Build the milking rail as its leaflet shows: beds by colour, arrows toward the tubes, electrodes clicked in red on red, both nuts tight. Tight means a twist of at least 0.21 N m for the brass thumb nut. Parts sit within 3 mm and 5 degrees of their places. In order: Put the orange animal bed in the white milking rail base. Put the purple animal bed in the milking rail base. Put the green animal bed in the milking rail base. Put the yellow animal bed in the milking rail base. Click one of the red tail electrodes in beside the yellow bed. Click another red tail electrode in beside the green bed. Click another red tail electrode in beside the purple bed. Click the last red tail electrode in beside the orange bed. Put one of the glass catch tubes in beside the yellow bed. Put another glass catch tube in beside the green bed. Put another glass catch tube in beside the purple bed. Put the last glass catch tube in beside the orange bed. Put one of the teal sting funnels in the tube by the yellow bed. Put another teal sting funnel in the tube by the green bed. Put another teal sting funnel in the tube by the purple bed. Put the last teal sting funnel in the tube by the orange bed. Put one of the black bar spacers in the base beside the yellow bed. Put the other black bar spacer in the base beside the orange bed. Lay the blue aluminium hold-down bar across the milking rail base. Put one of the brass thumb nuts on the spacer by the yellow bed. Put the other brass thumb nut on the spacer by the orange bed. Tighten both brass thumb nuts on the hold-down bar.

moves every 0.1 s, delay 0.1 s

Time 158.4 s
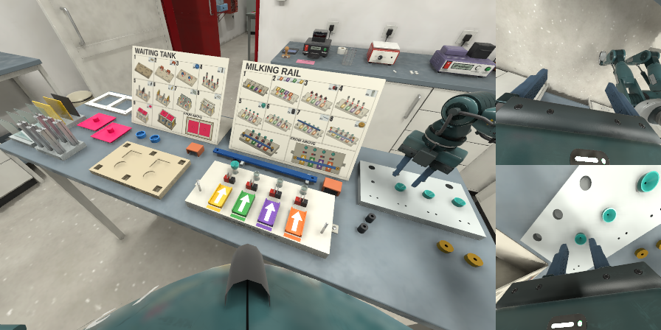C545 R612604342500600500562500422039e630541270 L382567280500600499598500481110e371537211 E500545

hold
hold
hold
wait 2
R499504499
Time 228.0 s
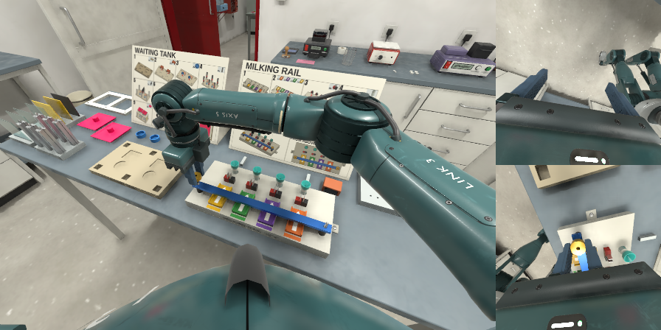C545 R468596338500600500537500593025e539539314 L382567280500600499598500481110e371537211 E500545

hold
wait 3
R499500500
R499501500
R499502500
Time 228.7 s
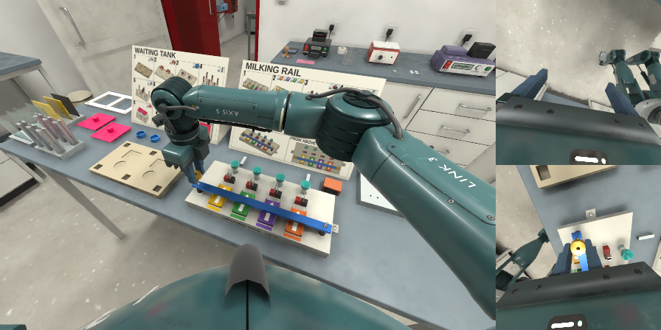C545 R468595338500600500537500593025e539539314 L382567280500600499598500481110e371537211 E500545

R500503499
R500503499
R500503500
R500503501
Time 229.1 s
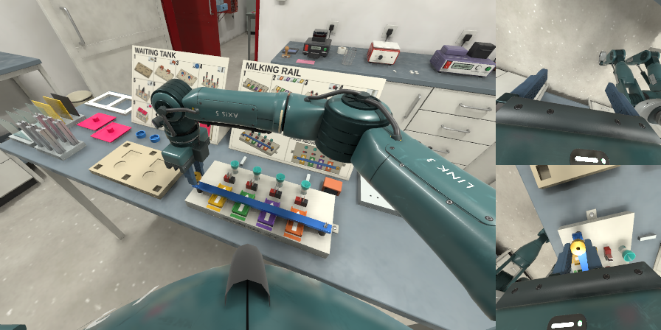C545 R468597337500600500537500593025e539539314 L382567280500600499598500481110e371537211 E500545

R501503500
R501502500
hold
hold
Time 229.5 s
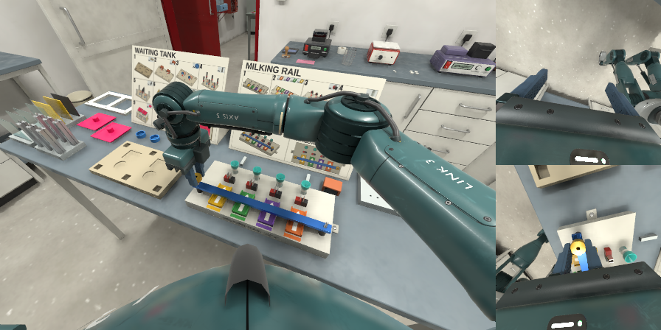C545 R468598337500600500537500593025e539540314 L382567280500600499598500481110e371537211 E500545

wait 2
R499505500
R499510500
R499508500
R499502500500500500514
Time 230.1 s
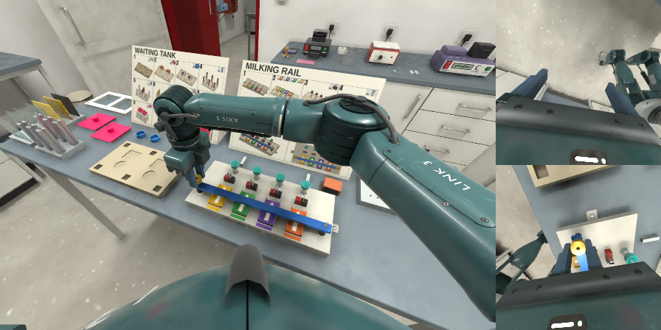C545 R468599337500600500537500593025e539541314 L382567280500600499598500481110e371537211 E500545

R499501501500500500511
hold
R500500500
R500498500
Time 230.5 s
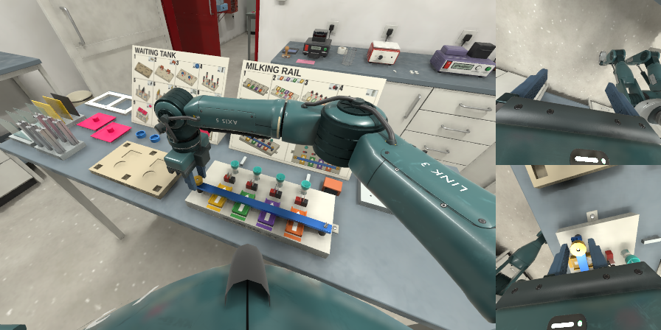C545 R468601338500600500537500593037e538541314 L382567280500600499598500481110e372537211 E500545

R501490500
R504481499500500500505
R517478495500496500500
R530481491500491500500
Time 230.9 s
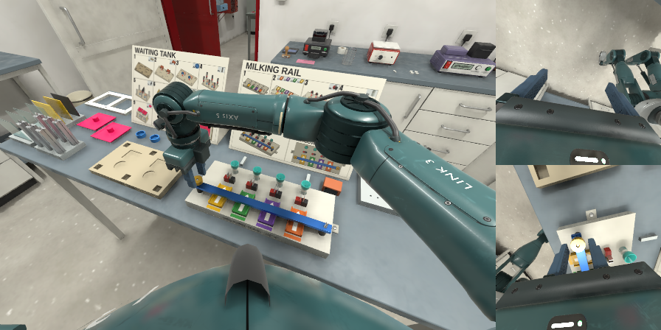C545 R468598338500600500537500593037e539539315 L382567280500600499598500481110e371537211 E500545

R542490489500488500500
R549499487500486500500
R553503487500485500500
R554504488499485500500
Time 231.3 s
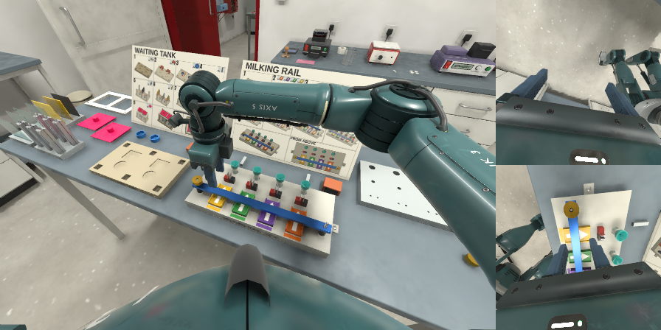C545 R485592333499600501521499598042e558537317 L382567280500600499598499481110e371537211 E500545

R553504487499486500500
R553503485499486499500
R553504484499485499500
R553506484499485499500
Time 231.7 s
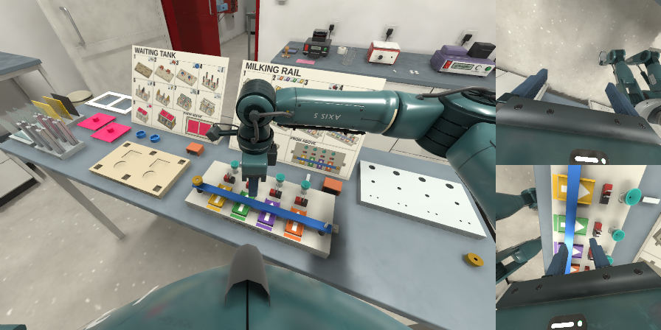C545 R507593327499600501500499600042e581538313 L382567280500600499598499481110e371537211 E500545

R553507484500485500500
R553507484500485500500
R553506484499485499500
R552505485499485499500
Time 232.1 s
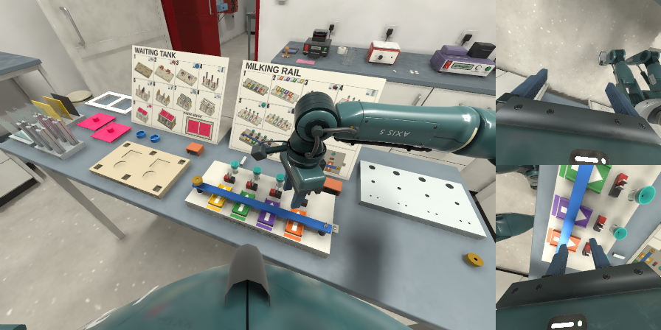C545 R530595321499600501477499597042e603539303 L382567280500600499598499481110e371537211 E500545

R553505486499486499500e543498457
R554505486500486499500e540497452
R553505486500485500500e535497449
R551505486499485500500
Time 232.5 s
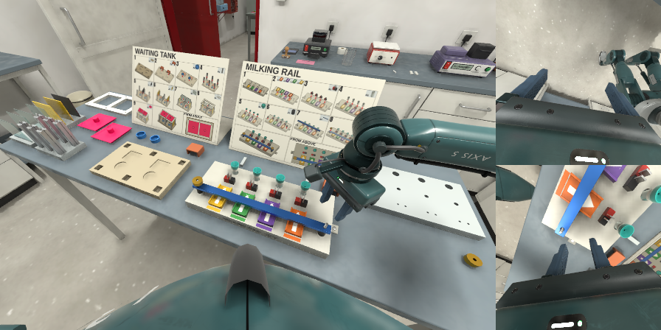C545 R550598315499600500459499591042e622539284 L382568280500600499598499481110e372537211 E500545

R550506488499486499500
R551507488500486499500
R551506486500485500500
R551504483500485500500
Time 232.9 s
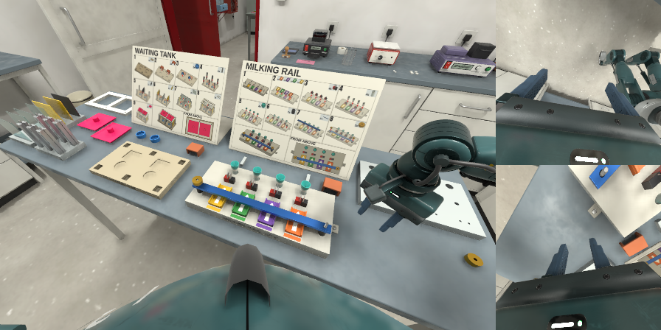C545 R575600309499600500438500579042e633539261 L382567280500600499598499481110e371537211 E500545

R551503483500485499500
R552502485500485499500
R552502486500485500500
R552502487500485500500
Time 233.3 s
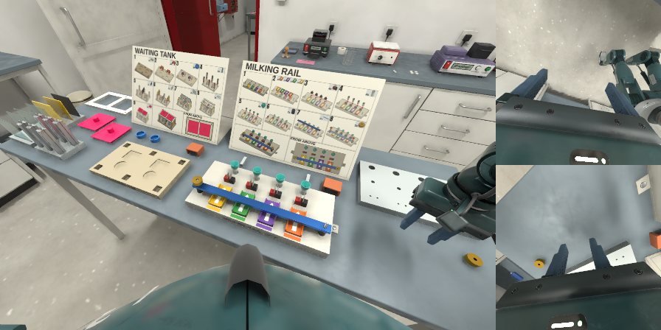C545 R597602302499600500422499563042e636536238 L382567280500600499598499481110e372537211 E500545

R552503486500485499500e496497467
R551506486500486499500e495499473
R543511488500488500500e496499481
R533516490500491500500e497498490
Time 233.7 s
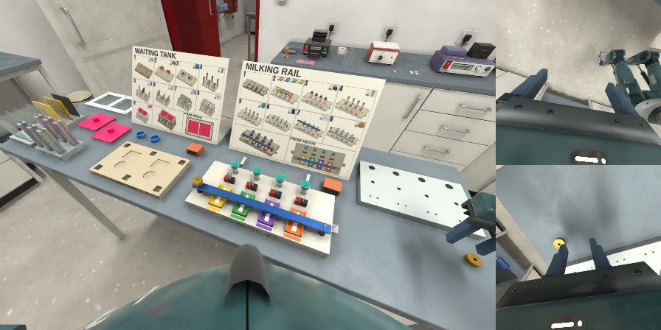C545 R620604296499600500411499545042e634535223 L382567280500600499598499481110e372537211 E500545

R518519495500495499500e500501498
R507518499500498499500e501502503
R501511501e501500504
hold
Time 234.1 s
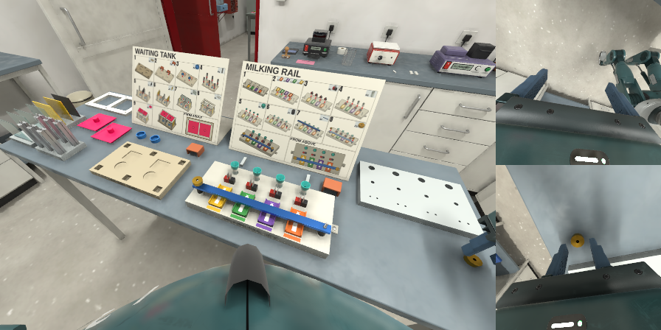C545 R629611294499600500407499537042e634535221 L382568280500600499598500481110e372537211 E500545

hold
hold
hold
R500504499
R500508498
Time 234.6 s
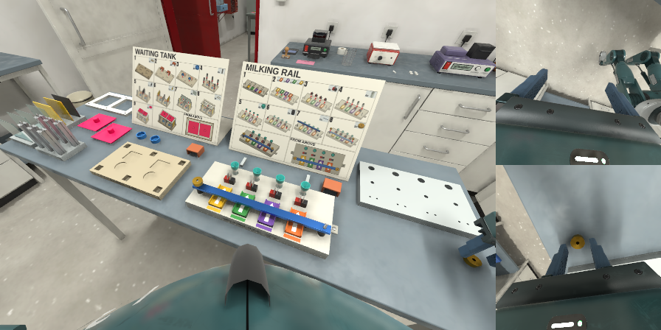C545 R629613294500600500407500537042e634535221 L382568280500600499598500481110e372537211 E500545

R501510498
R501509499
R500506499
hold
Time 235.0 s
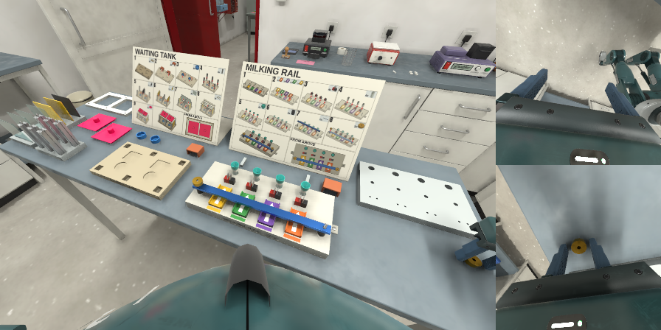C545 R629617293499600500407500537042e634535222 L382568280500600499598500481110e372537211 E500545

R500500500
R500499500500500500478
hold
hold
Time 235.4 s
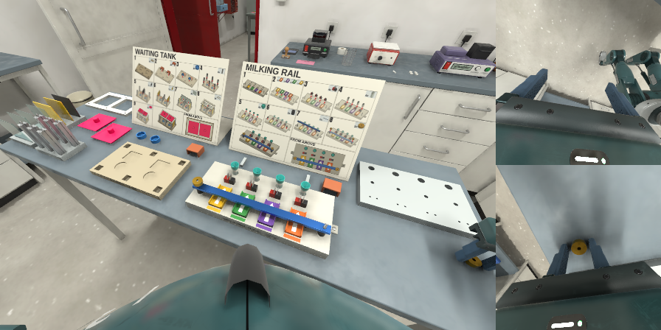C545 R629617293499600500407500537035e634535222 L382568280500600499598500481110e372537211 E500545

hold
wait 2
R500499500
R501493500500500500490
R501487500
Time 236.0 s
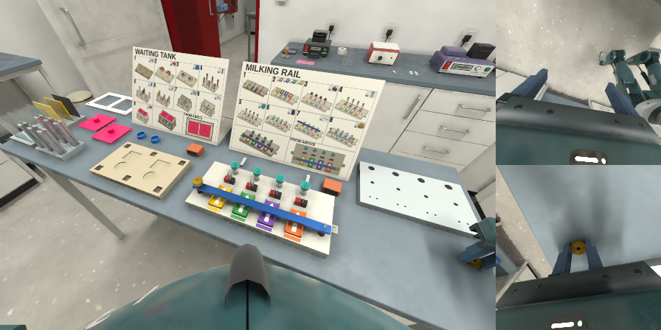C545 R629617293499600500407500537027e634535221 L382568280500600499598500481110e372537211 E500545

R500484500
R499485501
R500490501
hold
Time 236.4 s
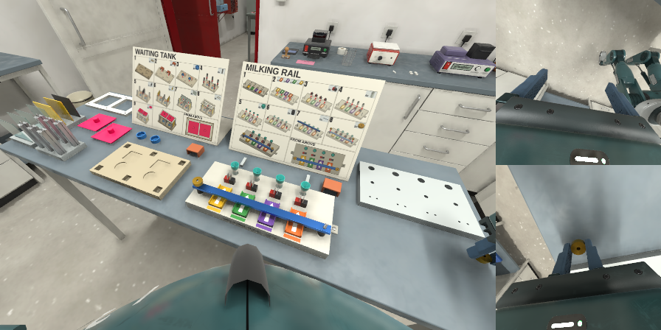C545 R629610293499600500407500537026e633535220 L382568280500600499598500481110e372537211 E500545

hold
hold
R497491500 L508502505500496500460
R493482501500499500500 L517505511500491500460
R482480502500493500500 L527507518500486500460
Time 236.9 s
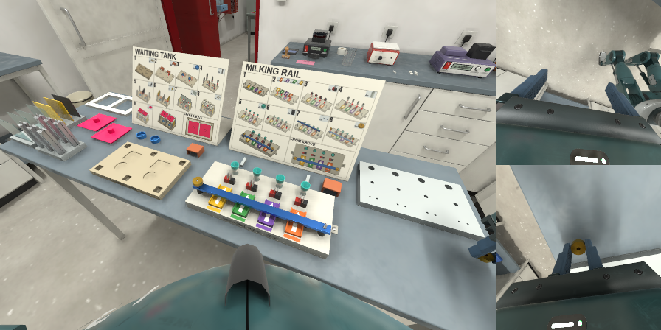C545 R629608293499600500407500537026e633535219 L383568281500600499599500483107e371537211 E500545

R470483502500486500500 L534508523500483500460
R461487504500482500500e502504509 L538508525500481500460
R457491506499481500500 L540508525500480500460
R456491507499481500500 L540509525500480500500
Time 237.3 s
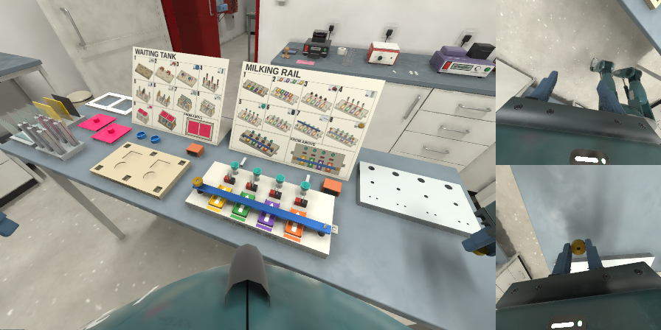C545 R617600294500600500402500520026e634535221 L397571290500600499600500507071e367535225 E500545

R456491507500481500500 L539509526501481500500
R457491509500480501500 L538509525501480500500
R457492509500480501500 L538509524500480499500
R456492509500481501500 L538510525500480499500
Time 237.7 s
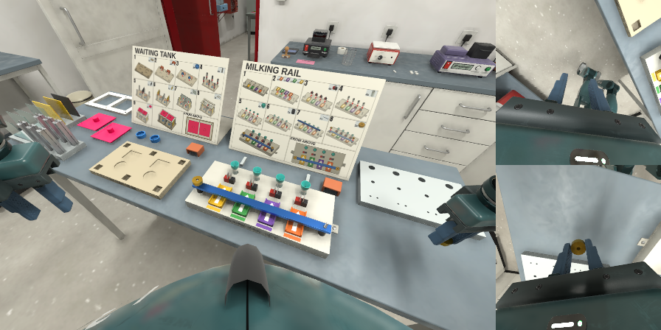C545 R598596297500600499400500491026e636536232 L414575301500600499593500536040e367535247 E500545

R455492508500481500500 L538510526501480500500
R456492507500481500500 L539508527501480500500
R458492506500481500500 L539507528500480500500
R458492507500481501500e489498548 L537507528500480500500e524502546
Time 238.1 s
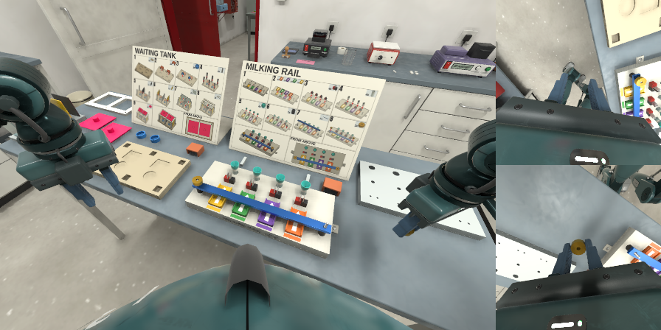C545 R581593300501600499406500466026e635537251 L429578310500600499581500558040e372538269 E500545

R456493508500481501500e484496551 L536509527501480500500e525501540
R455492509500481501500 L537509527501480500500
R457492508500481500500 L538509527501481499500
R460493509500481500500 L538508525500481499500
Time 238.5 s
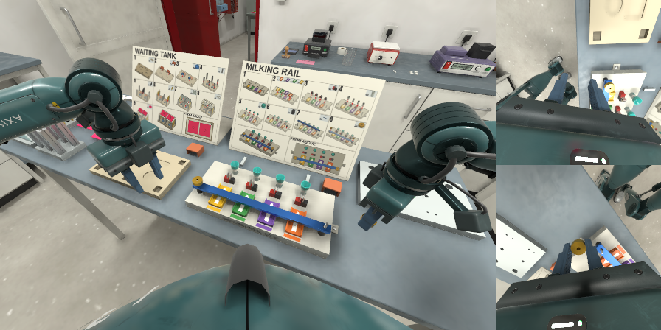C545 R560590304500600499422500438026e629537273 L448582324500600500557500582040e384539288 E500545

R465497508500483501500 L536508524500481500500
R477508504500489501500 L531513522501483500500
R489519501 L525519518501486500500
R497520499 L514521510500492500500
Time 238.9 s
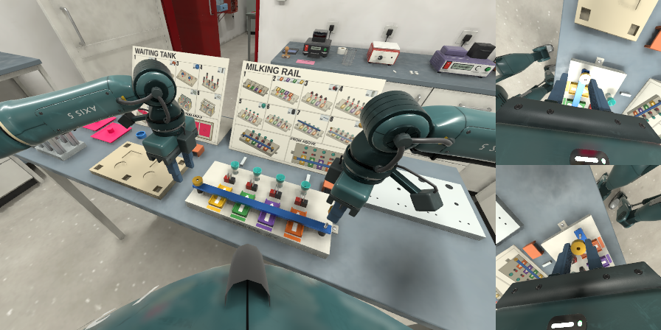C545 R546588307500600499438500422026e619537288 L462586333500600499535501594040e398542301 E500545

R499514499 L505519503
R500507499 L500513499
hold
hold
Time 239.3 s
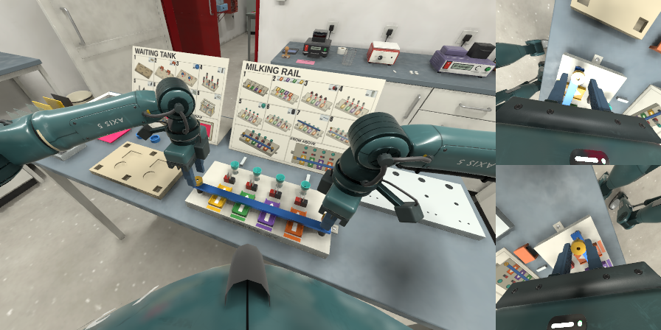C545 R544596306500600499439500421026e618540289 L467595337500600499526501597040e401545303 E500545

hold
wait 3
R501500500
R502500500
R502502499
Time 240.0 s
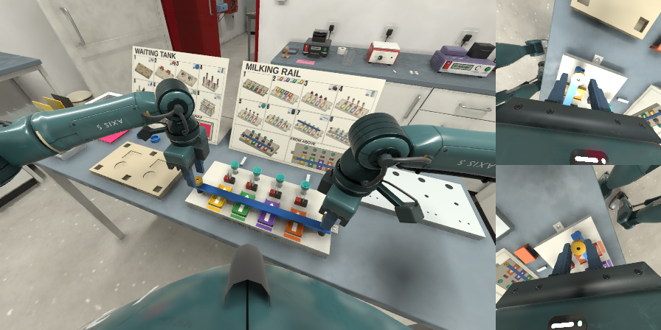C545 R545596306500600499439500421026e618540289 L467595336500600500526500597040e401545303 E500545

R501504499
R500505500
R499504501
R499503501
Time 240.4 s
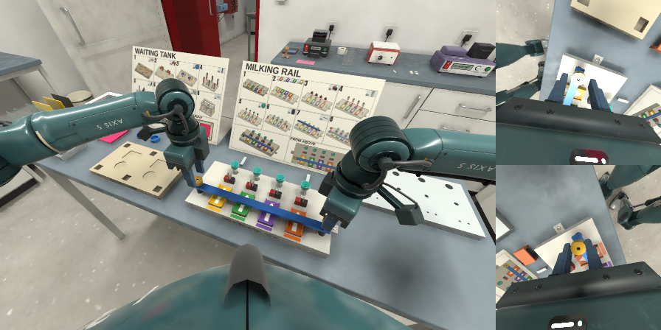C545 R545597306500600500439500421026e619541288 L467595337500600500526500597040e401545303 E500545

R500503500
hold
hold
hold
